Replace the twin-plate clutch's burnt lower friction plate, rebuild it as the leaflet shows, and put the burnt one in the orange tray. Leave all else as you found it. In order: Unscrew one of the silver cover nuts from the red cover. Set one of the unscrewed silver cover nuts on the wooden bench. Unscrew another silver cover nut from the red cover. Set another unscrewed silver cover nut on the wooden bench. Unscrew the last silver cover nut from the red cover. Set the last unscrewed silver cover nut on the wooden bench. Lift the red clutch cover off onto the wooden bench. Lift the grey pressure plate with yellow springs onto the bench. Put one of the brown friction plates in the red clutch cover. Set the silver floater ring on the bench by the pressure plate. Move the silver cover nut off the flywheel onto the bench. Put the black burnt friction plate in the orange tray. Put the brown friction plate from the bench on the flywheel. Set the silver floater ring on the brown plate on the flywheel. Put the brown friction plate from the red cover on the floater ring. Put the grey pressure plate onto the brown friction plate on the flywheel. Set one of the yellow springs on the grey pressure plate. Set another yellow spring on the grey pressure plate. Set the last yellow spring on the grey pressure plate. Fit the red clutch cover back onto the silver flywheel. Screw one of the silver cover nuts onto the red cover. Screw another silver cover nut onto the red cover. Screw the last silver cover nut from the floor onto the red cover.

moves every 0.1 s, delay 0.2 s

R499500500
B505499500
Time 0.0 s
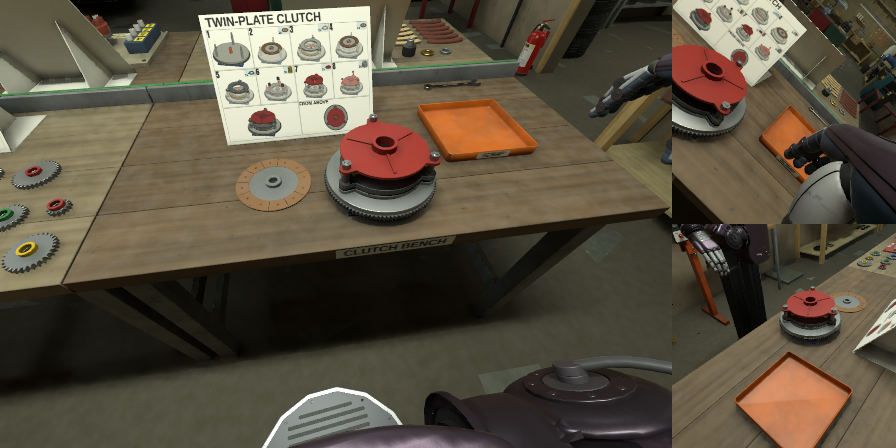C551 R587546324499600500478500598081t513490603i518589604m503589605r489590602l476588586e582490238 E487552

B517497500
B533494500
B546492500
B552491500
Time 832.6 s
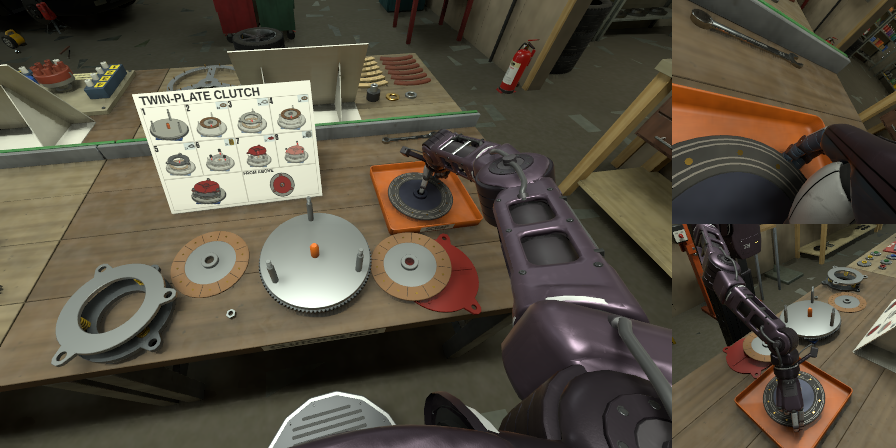C551 R565637398495600495557506582075t513496605i520584606m505585605r492536547l482535543e558565317 E487552

R500500497500500500500
R500501497
R499502497500500500500
R499502497500500500500
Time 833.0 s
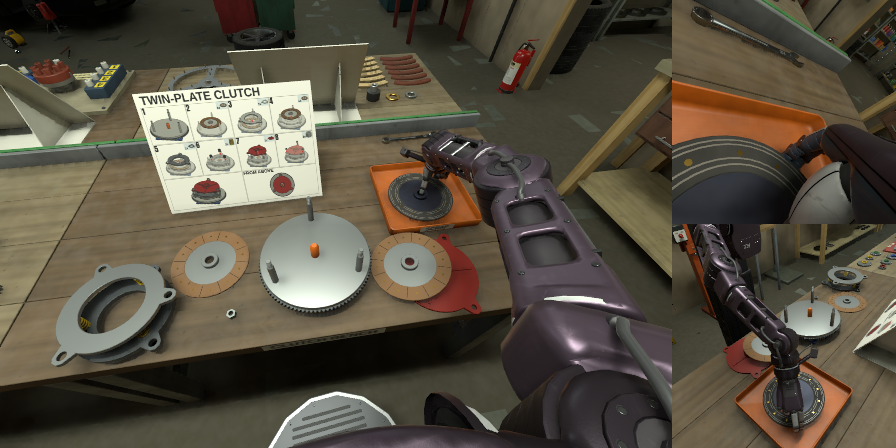C551 R565638397496600496557506582075t513496605i520584606m505585605r492536547l482535543e558566317 E487552

R499502496500500500500
R499503496
hold
hold
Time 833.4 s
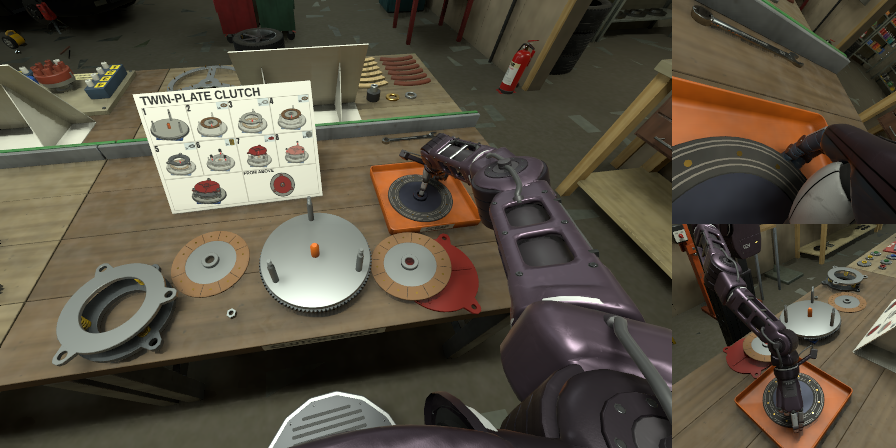C551 R565639398497600497557504582075t513496605i520583606m506585605r492536547l482535543e558567317 E487552

R499504497500500500500t500512501i500493501m500493501
Rt501500500i500499500m500500501
Rt500498500i500502500m500502500
Rt500497500i500504499m500504500
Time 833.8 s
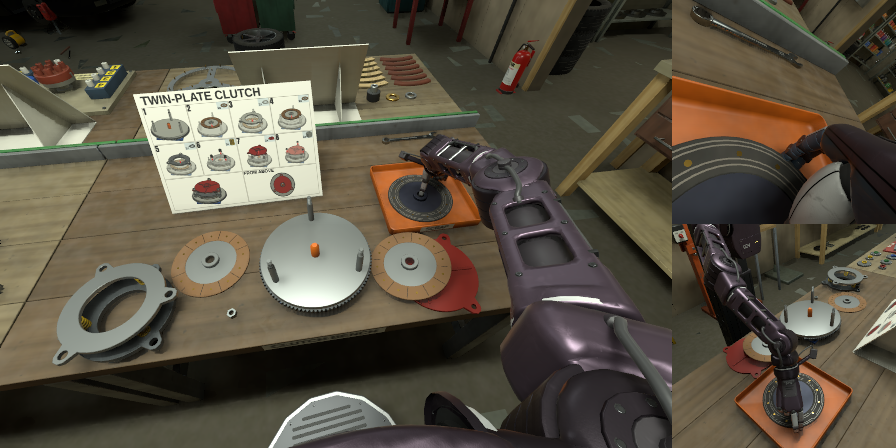C551 R565639398498600499557503582077t513495604i520584605m506585605r492536547l482535543e558567318 E487552

Rm500504500
Ri500501500
Rt500499500m500505501
hold
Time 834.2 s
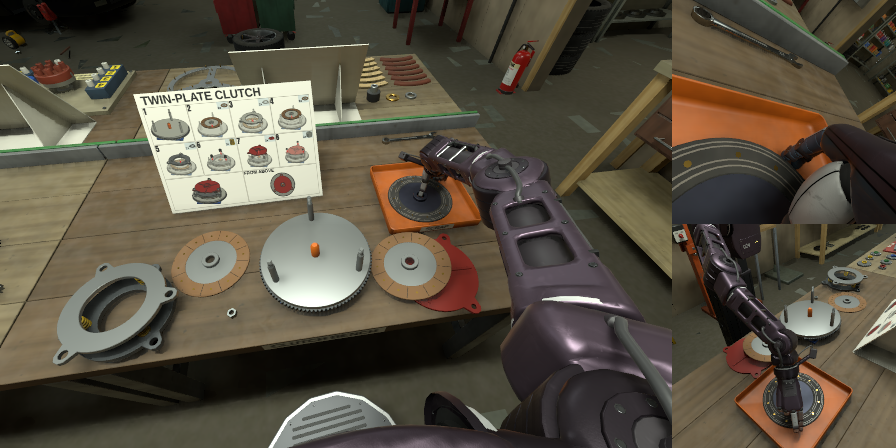C551 R565639398497600498557503582081t513492604i520586605m506586604r492536547l482535543e558567318 E487552

Rm500506501
hold
Rm500505500
hold
R500503498m500504499
R500501498
R500498498
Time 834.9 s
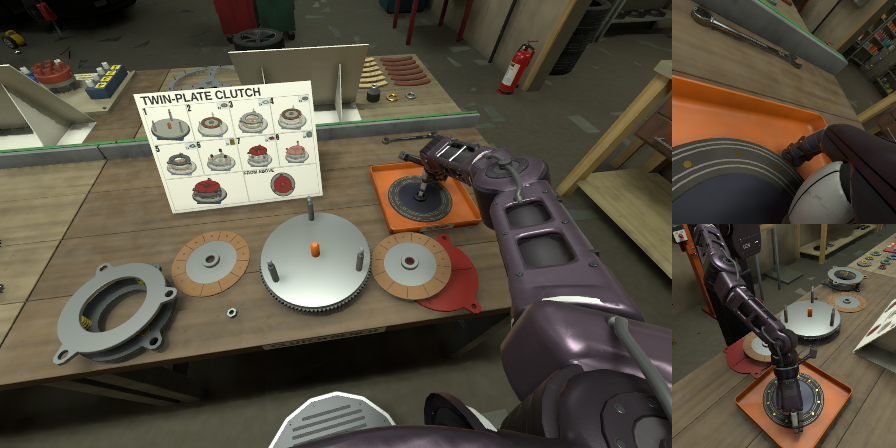C551 R565639398497600498557503582081t513491604i520587605m506590605r492536547l482535543e558567318 E487552

R499493498e502492501
R499488498m500499500r500500501l500500501e505487501
R498482497t500499500m500497501r500498503l500500502e509485500
R499484497i500501500m500497501r500498505l500499502e509489499
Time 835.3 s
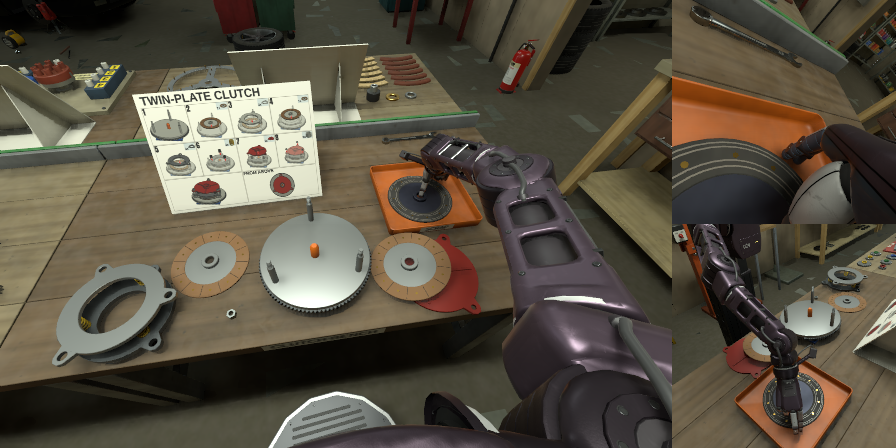C551 R565639397497600497557504582081t513491604i520587605m506593604r492536547l482535543e559566317 E487552

Rm500497501r500499503l501498505
Rr500500502l500499503
Rm500499500r500500502
Rl500500501
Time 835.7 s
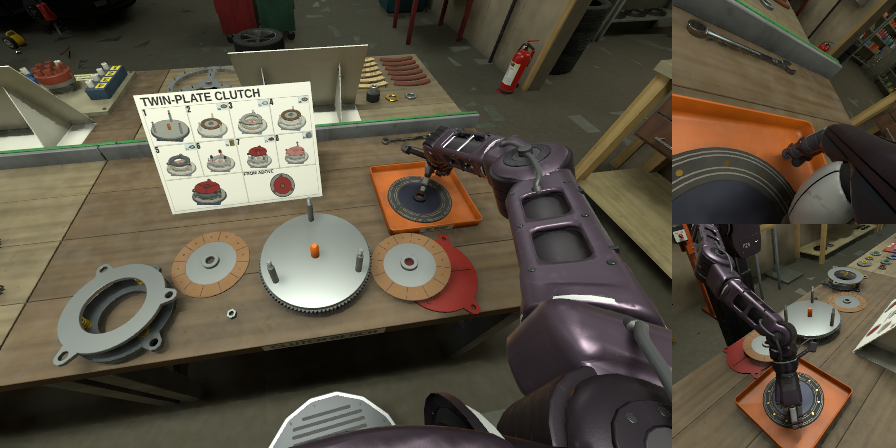C551 R565634397497600497557504582081t513491604i520587605m506589606r492534552l482533547e561561317 E487552

Rr500500502
Rr500500502l501500501
R499498498l500500501
Rl500500501
Rr500500501l500500501
R499499499
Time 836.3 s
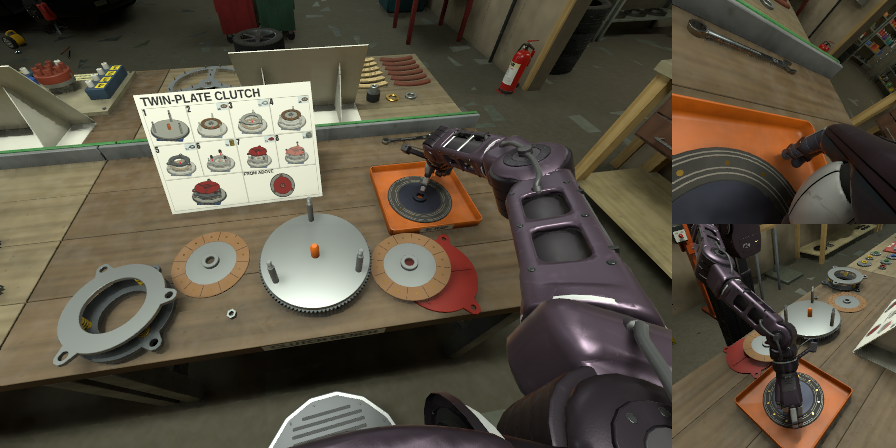C551 R565634397497600497557504582081t512491604i520587605m506588605r492534555l482533549e562561317 E487552

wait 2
R491479494t500499500i500502500m500501500
R482461489500499500500
R472457483500496500500
R463467480500492500500
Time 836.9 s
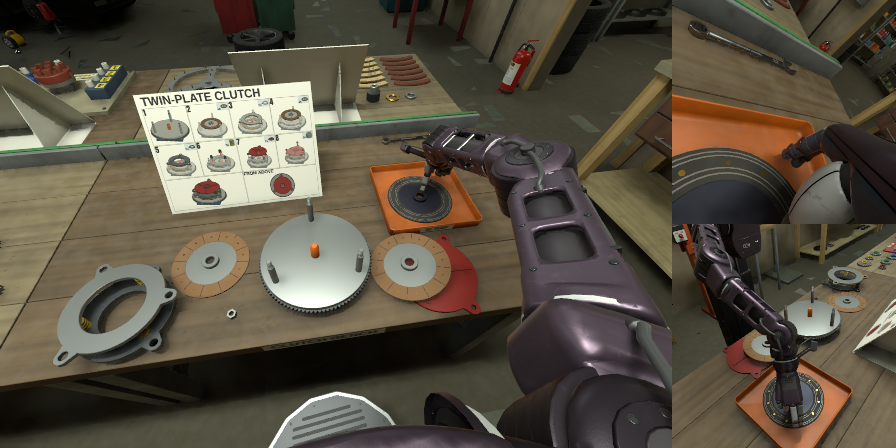C551 R563629396497600497557504582081t512490603i520588605m506589605r492534555l482533550e566554316 E487552

R456475479500489500500e506475497
R453479479499488500500
R453481478499489500500
R453481477500489500500
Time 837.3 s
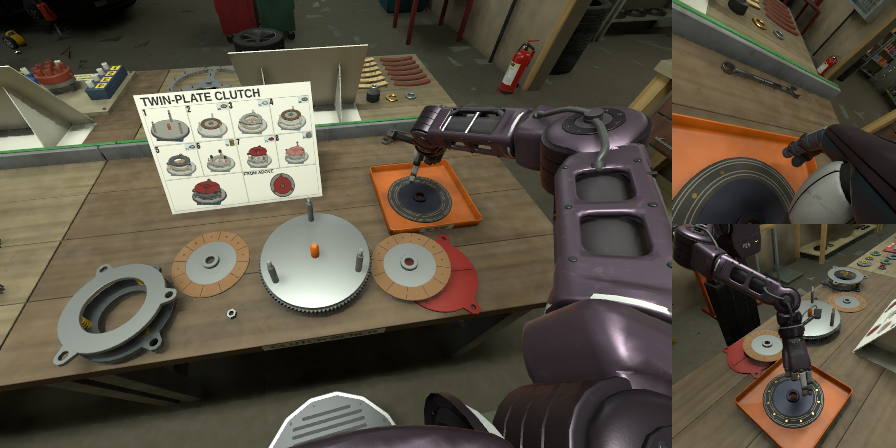C551 R550617390497600498549504587081t512490603i520589604m506589605r492534555l482533550e569546314 E487552

R454481478500490500500
R453483479500490500500e488487504
R452486481500488500500e485488505
R451490481500486500500e483491506
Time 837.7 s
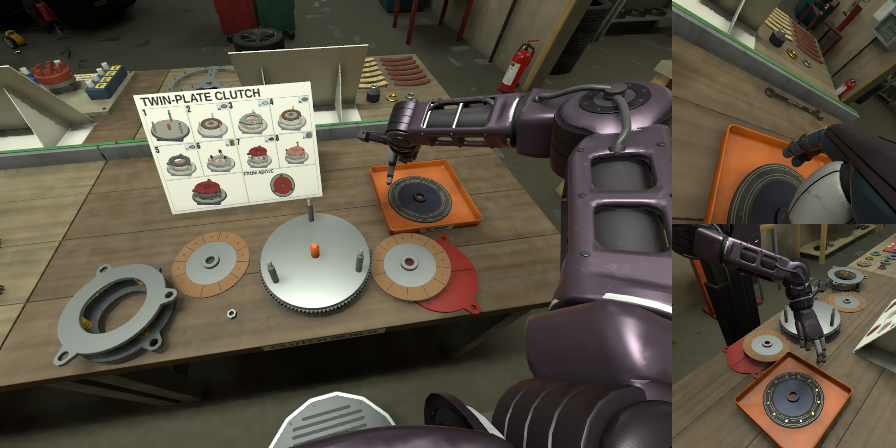C551 R529609381498600497533503594081t512490603i520589604m506589605r492534555l482533550e567539315 E487552

R450494482500485500500e481495507
R450497483500484500500e479497507
R450498483500484500500e478499507
R450498482500485500500e476499507
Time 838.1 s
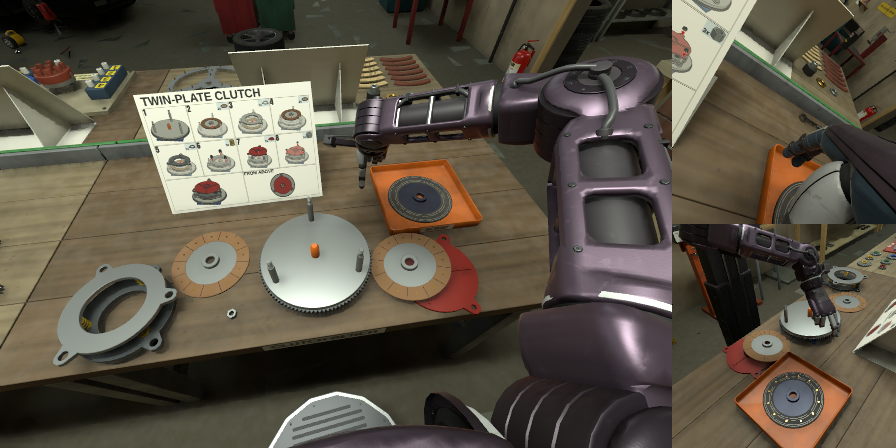C551 R511606374499600497517503599081t512490603i520589604m506589605r492534555l482533550e561536317 E487552

R449499483500486500500e473500507
R448501483500485501500e470501506
R448501484500485501500e469501505
R448499484501485500500e468501504
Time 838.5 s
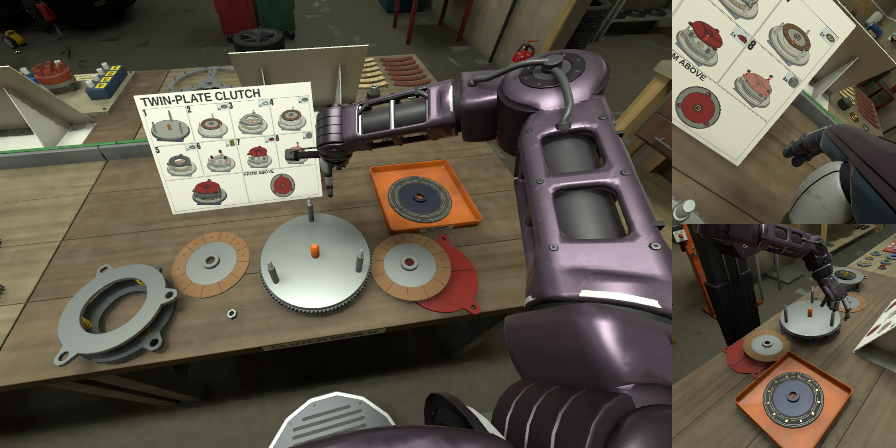C551 R488605367500600497493503600081t512490603i520589604m506589605r492534555l482533550e547536321 E487552

R449498483501485500500e468502503
R449500482501484501500e468504501
R450502483500484501500e467506500
R451505483500485500500e465508499
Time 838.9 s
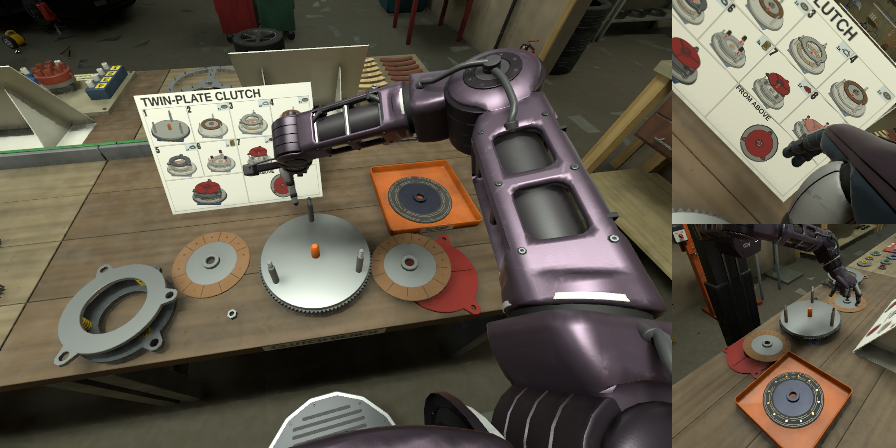C551 R470606362500600497474502596081t512490603i520589604m506589605r492534555l482533550e537537322 E487552

R451509485501488500500e462511497
R451513485501490500500e460515495
R451516485500490501500e460519493
R452518485500489501500e462525491
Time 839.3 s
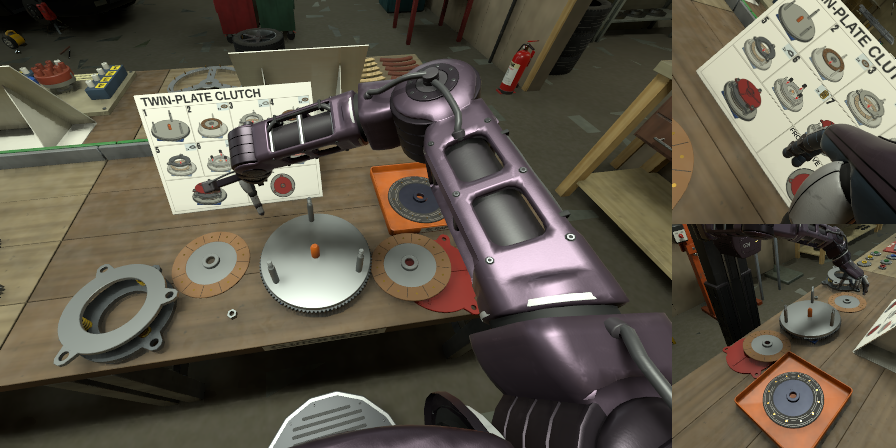C551 R447608355501600498453502588081t512490603i520589604m506589605r492534555l482533550e518541321 E487552

R452519485501489501500
R453518485501489501500e466542485
R453518485501488501500e465546480
R459520486500490500500e465542475
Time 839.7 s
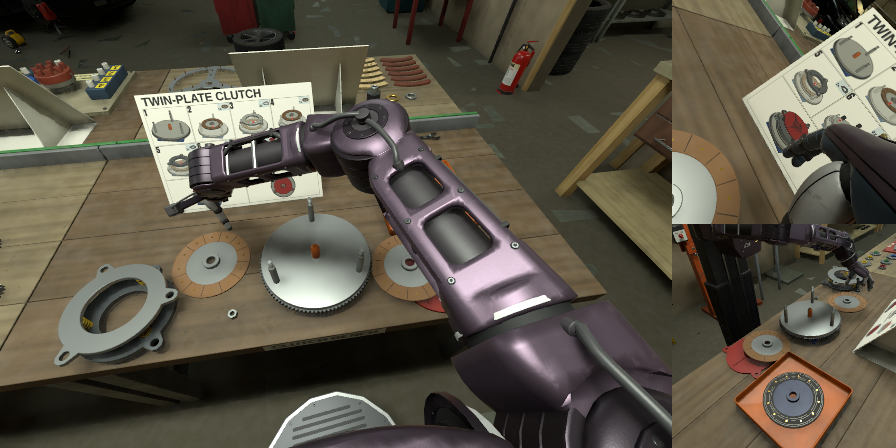C551 R427616350500600498440502580081t512490603i520589604m506589605r492534555l482533550e502554316 E487552

R474519490501494500500e475530479
R491519495e490523488
R500518500e497518493
R501518500e497516493
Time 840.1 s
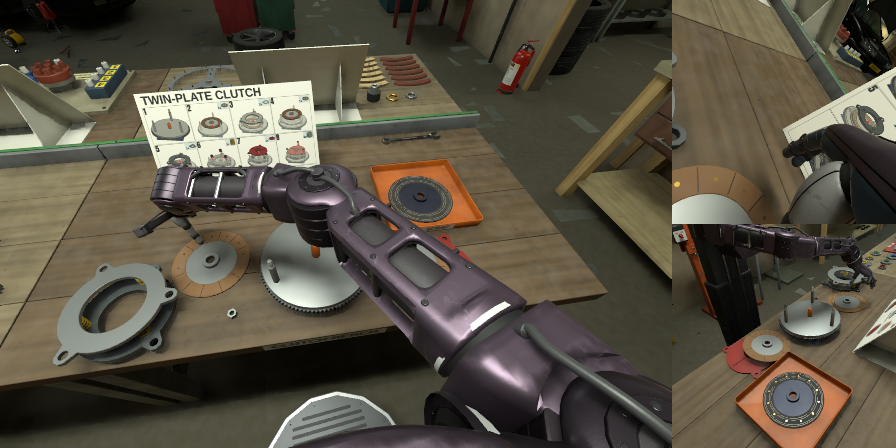C551 R413622345501600497431503572081t512490603i520589604m506589605r492534555l482533550e493565309 E487552

R500517500
R500517499
R500516499500500500500
R500514499
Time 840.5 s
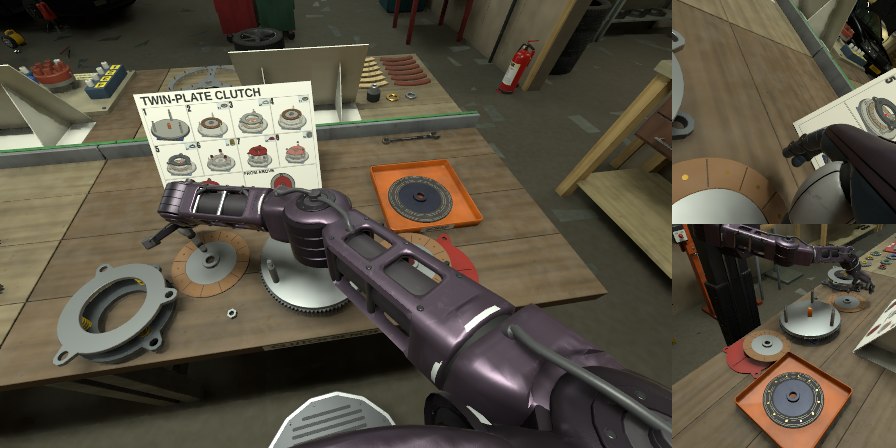C551 R413631345501600498431502572081t512490603i520589604m506589605r492534555l482533550e491572306 E487552

R500509499
hold
hold
hold
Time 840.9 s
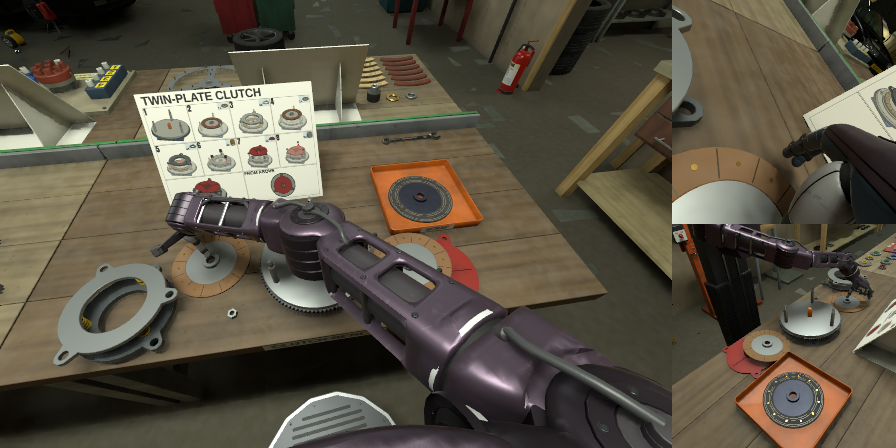C551 R413636345501600498431502572081t512490603i520589604m506589605r492534555l482533550e489574304 E487552

hold
hold
R501500500
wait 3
R499502499500499500500
